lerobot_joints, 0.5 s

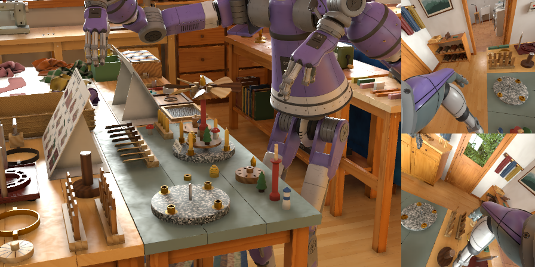R joints 93 40 -36 72 77 -91 -24, 598 -255 399, 0 0 -100, 71 70 0, 96, tips 15 -12 123, 21 106 124, 4 106 125, -13 107 122. L joints 57 60 -6 115 75 -98 35, 449 295 370, -12 -26 -96, -99 3 12, 96, tips 15 12 123, 23 -106 124, 6 -106 125, -10 -40 66. Torso joints 482. Base. Camera 1581 1000 701, -70 -63 -32, -67 75 -2
{"right_j1.pos": 92.6, "right_j2.pos": 40.3, "right_j3.pos": -35.8, "right_j4.pos": 71.9, "right_j5.pos": 76.5, "right_j6.pos": -91.1, "right_j7.pos": -23.6, "right_grip.pos": 100, "right_thumb_x.pos": 15.0, "right_thumb_y.pos": -12.0, "right_thumb_z.pos": 123.1, "right_index_x.pos": 21.1, "right_index_y.pos": 105.7, "right_index_z.pos": 124.2, "right_middle_x.pos": 4.0, "right_middle_y.pos": 106.2, "right_middle_z.pos": 125.3, "right_ring_x.pos": -12.5, "right_ring_y.pos": 106.7, "right_ring_z.pos": 121.6, "left_j1.pos": 56.8, "left_j2.pos": 59.6, "left_j3.pos": -6.2, "left_j4.pos": 114.9, "left_j5.pos": 74.6, "left_j6.pos": -97.5, "left_j7.pos": 35.3, "left_grip.pos": 100, "left_thumb_x.pos": 15.0, "left_thumb_y.pos": 12.3, "left_thumb_z.pos": 123.0, "left_index_x.pos": 23.2, "left_index_y.pos": -105.6, "left_index_z.pos": 124.3, "left_middle_x.pos": 5.9, "left_middle_y.pos": -106.2, "left_middle_z.pos": 125.3, "left_ring_x.pos": -9.8, "left_ring_y.pos": -40.4, "left_ring_z.pos": 66.3, "t1.pos": 482.2, "forward.pos": 0.0, "left.pos": 0.0, "turn_left.pos": 0.0}

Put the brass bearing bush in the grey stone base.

{"right_j1.pos": 92.4, "right_j2.pos": 40.3, "right_j3.pos": -35.8, "right_j4.pos": 71.8, "right_j5.pos": 76.6, "right_j6.pos": -91.1, "right_j7.pos": -23.6, "right_grip.pos": 100, "right_thumb_x.pos": 14.9, "right_thumb_y.pos": -11.9, "right_thumb_z.pos": 123.1, "right_index_x.pos": 21.1, "right_index_y.pos": 105.6, "right_index_z.pos": 124.3, "right_middle_x.pos": 3.9, "right_middle_y.pos": 106.2, "right_middle_z.pos": 125.3, "right_ring_x.pos": -12.6, "right_ring_y.pos": 106.7, "right_ring_z.pos": 121.6, "left_j1.pos": 75.0, "left_j2.pos": 36.1, "left_j3.pos": -36.2, "left_j4.pos": 114.5, "left_j5.pos": 62.9, "left_j6.pos": -96.8, "left_j7.pos": 47.7, "left_grip.pos": 100, "left_thumb_x.pos": 15.0, "left_thumb_y.pos": 12.0, "left_thumb_z.pos": 123.1, "left_index_x.pos": 22.6, "left_index_y.pos": -105.7, "left_index_z.pos": 124.2, "left_middle_x.pos": 5.5, "left_middle_y.pos": -106.2, "left_middle_z.pos": 125.3, "left_ring_x.pos": -10.0, "left_ring_y.pos": -40.0, "left_ring_z.pos": 66.4, "t1.pos": 482.3, "forward.pos": 0.0, "left.pos": 0.0, "turn_left.pos": 0.0}
